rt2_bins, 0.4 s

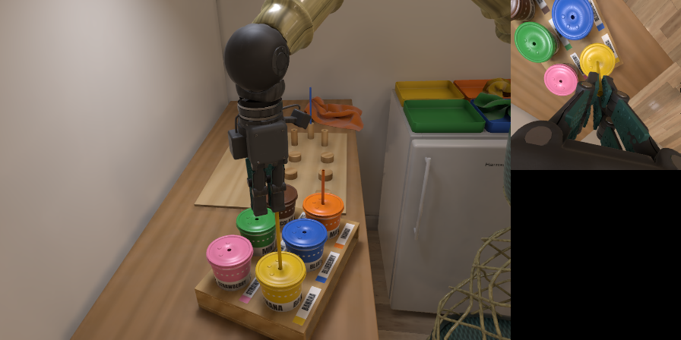R 677 356 1087, 0 0 -100, -47 88 0, 5. Camera 555 854 1438, 23 -84 -49, -97 -22 -8

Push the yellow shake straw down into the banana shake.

0 128 128 120 128 128 128 254
